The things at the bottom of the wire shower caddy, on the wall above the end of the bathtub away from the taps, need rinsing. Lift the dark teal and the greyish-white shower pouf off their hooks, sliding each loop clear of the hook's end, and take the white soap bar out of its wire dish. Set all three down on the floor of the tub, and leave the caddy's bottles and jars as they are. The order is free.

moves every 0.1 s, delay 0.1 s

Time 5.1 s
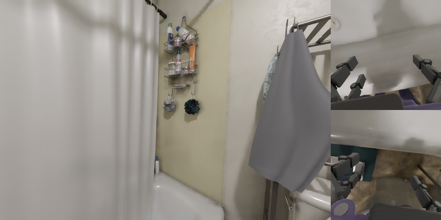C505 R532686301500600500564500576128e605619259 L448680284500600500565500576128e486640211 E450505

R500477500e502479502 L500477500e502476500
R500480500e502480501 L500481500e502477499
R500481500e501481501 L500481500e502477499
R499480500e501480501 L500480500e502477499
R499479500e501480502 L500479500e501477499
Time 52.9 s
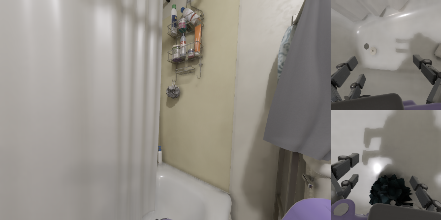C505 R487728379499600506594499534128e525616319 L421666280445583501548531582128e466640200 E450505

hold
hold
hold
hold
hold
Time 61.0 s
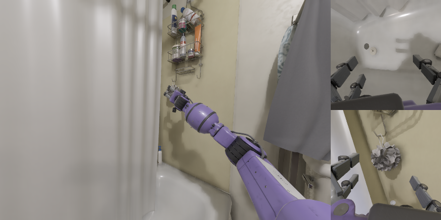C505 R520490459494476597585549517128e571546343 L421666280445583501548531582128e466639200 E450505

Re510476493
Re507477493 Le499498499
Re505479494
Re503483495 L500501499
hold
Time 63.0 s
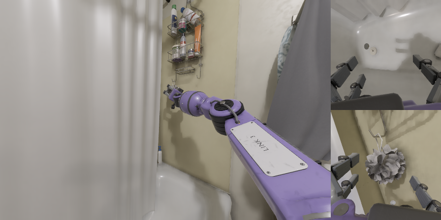C505 R519485477494476597585549518128e549514338 L421666280445583501548531582128e466640200 E450505

R498497508500500500500e458525505
R494497501e476516503
Re494503500
hold
R501500500500500500460
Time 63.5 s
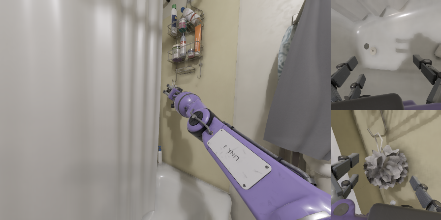C505 R518484480494476597585549517128e534521340 L421665280445583501548531582128e466640200 E450505

R500500500500500500460
R501500500500500500460
hold
R500500500500500500460
R500500500500500500464
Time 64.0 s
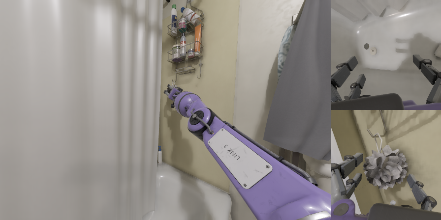C505 R518484480494476597585549517108e534521340 L421665280445583501548531582128e466640200 E450505

hold
hold
hold
hold
R498493498e497500499
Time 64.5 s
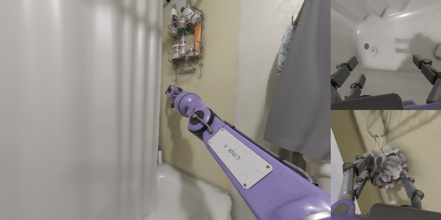C505 R518484480494476597585549517087e534521340 L421665280445583501548531582128e466640200 E450505

R497487496e496497498
R495485494e500489498
R494486494e509483494
R492491490e527473493
R489495485
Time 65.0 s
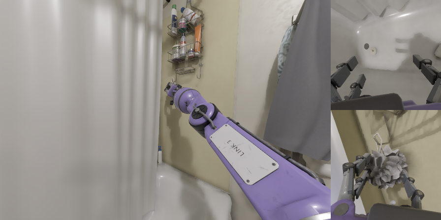C505 R516478477495476597586549517087e535517338 L421666280445583501548531582128e466640200 E450505

R487498481
R486499479
R488500478
R490500478
R494500486
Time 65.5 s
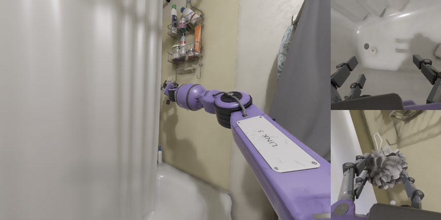C505 R509477466494476597585549517087e553508335 L421665280445583501548531582128e466640200 E450505

hold
hold
hold
R502511487496500499500
R503524474491500497500
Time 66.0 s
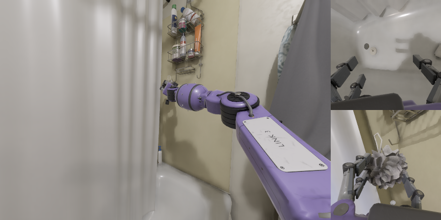C505 R508477463494477597586549517087e557508334 L421665280445583501548531582128e466640200 E450505

R503532467487499497500
R499538464485499496500
R497540462485499496500
R497541463485499496500
R497542464485499496500
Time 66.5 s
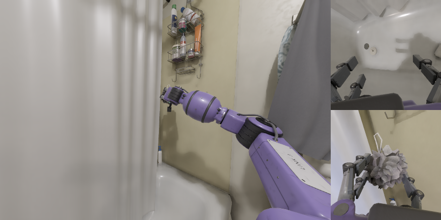C505 R509497444492502600589546506087e576528337 L421665280445583501548531582128e466640200 E450505

R497543465485499496500
R496544466485498495500e505522500
R495545467485498495500e506516499
R494546468485498496500
R492547469485498496500
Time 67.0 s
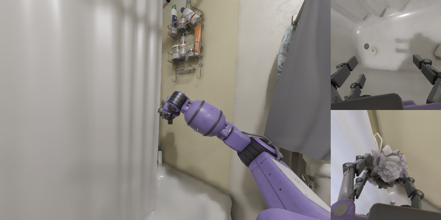C505 R506520425489529595592539498087e579546339 L421666280445583501548531582128e466640200 E450505

R491547470486498495500
R490547471486497495500
R490549473486497496500
R489549474487497496500
R488549475487497496500e502504499
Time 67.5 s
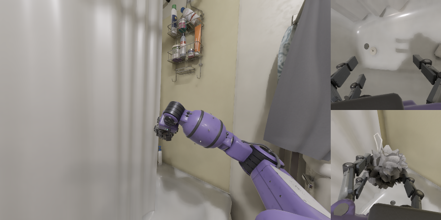C505 R502543410488551585595532495087e580553339 L421665280445583501548531582128e466640200 E450505

R488549476487496496500
R487548476487496496500
R487548476488496496500
R487547475488496496500
R488547475488497497500
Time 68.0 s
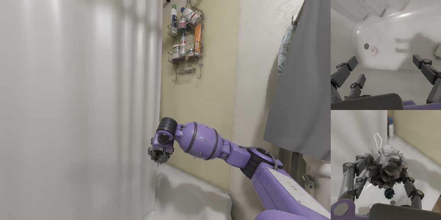C505 R494573395488571569597522495087e580556338 L421665280445583501548531582128e466640200 E450505

R487547475488496497500
R487548476488496497500
R487547476487496497500e492505503
R487547475487496496500e489510504
R488547475488496496500
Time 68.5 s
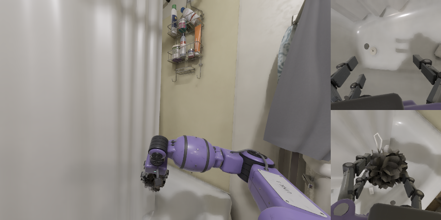C505 R487599382489586550599514497087e577558340 L421666280445583501548531582128e466640200 E450505

R487548476488496497500
R487547476488496497500
R487546475489496497500
R488547475489497497500
R488547476489497497500
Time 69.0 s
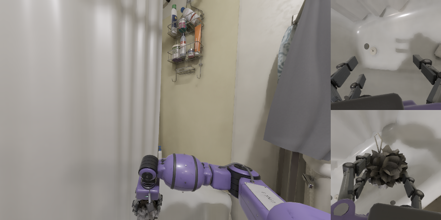C505 R480625368493595529600507502087e569572341 L421665280445583501548531582128e466640200 E450505

R489548478490497497500
R490549480491497497500
R491550482492497498500
R491551485493498499500
R493552487495499499500
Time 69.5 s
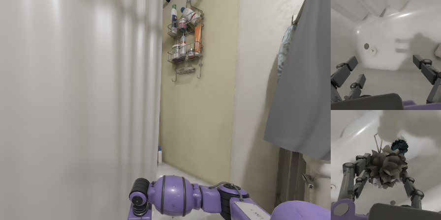C505 R474650357497599513600502506087e560589337 L421665280445583501548531582128e466640200 E450505

R495552489496499499500
R496552491498499500500e490521489
R496553493499499500500
R497553495
R498553497
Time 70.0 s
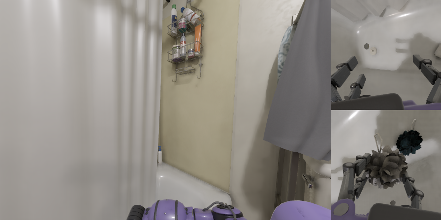C505 R471682351499600505600500509087e553603331 L421665280445583501548531582128e466640200 E450505

R499553498
R498552498
R499546498
R499538499
R499527500
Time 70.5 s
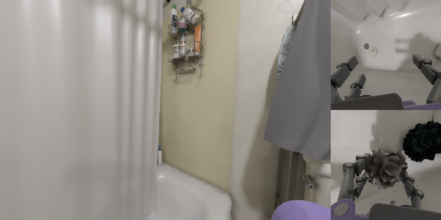C505 R470708350499600505600500509087e545615322 L421665280445583501548531582128e466640200 E450505

R500519500
R501514501
R500513500e494501498
R500507501
hold
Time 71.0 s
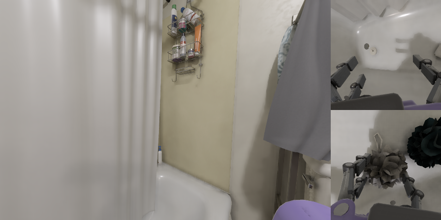C505 R470720350499600505600501509087e540618318 L421665280445583501548531582128e466640200 E450505

R500500500
hold
R500500500500500500540
R500500500500500500540
R500500500500500500540
R500500500500500500540
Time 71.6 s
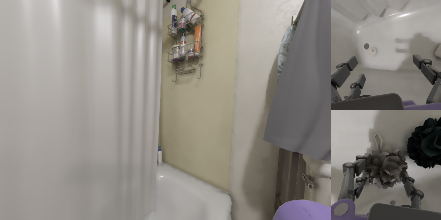C505 R470720350499600506600501508087e540618318 L421666280445583501548531582128e466640200 E450505

R500500500500500500540
R500500500500500500537
hold
hold
R500498500
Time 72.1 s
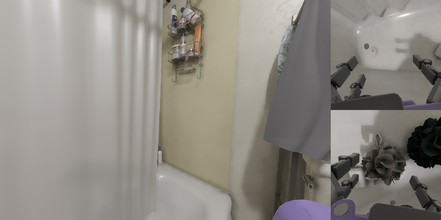C505 R470720350499600506600501509128e540618318 L421666280445583501548531582128e466640200 E450505

R500484500
R500468501
R500456501
R500451500
R500448500
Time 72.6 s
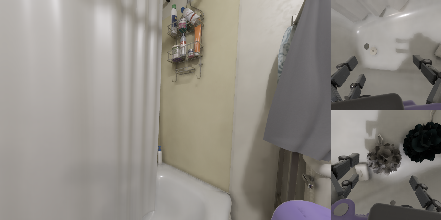C505 R470705350499600506600501509128e545614322 L421666280445583501548531582128e466640200 E450505

R500450500e512480516
R501459500
R501470500
R500484500
R500495500
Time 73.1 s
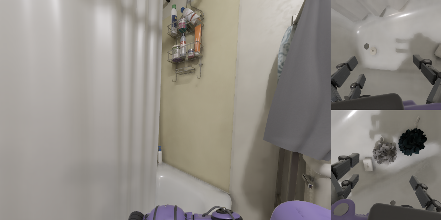C505 R470683350498600506600501509128e552605329 L421665280445583501548531582128e466640200 E450505

hold
hold
hold
hold
hold
hold
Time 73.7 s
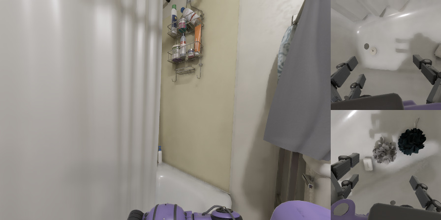C505 R470682350499600506600501509128e552605329 L421665280445583501548531582128e466640200 E450505

hold
hold
hold
hold
hold
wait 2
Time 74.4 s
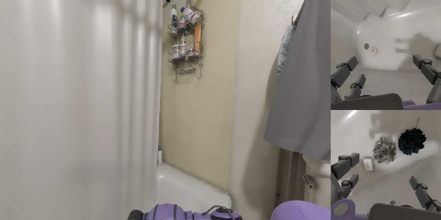C505 R470682350499600506600501509128e552605329 L421665280445583501548531582128e466640200 E450505

hold
hold
hold
hold
hold
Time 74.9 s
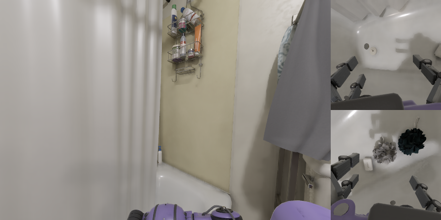C505 R470682350499600506600501509128e552605329 L421665280445583501548531582128e466640200 E450505

done
